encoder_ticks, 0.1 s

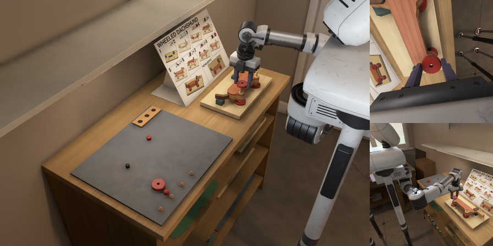R joints 98 99 -80 116 -78 95 -70, 576 -272 128, 0 0 -100, -100 1 0, 47. Torso joints 621. Base. Camera 88 900 956, 42 -64 -64, -84 -54 -1
3160,3173,1136,3363,1162,3129,1248,47,621,0,0,2048

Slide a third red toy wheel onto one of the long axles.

3161,3170,1132,3367,1157,3126,1250,37,621,0,0,2048
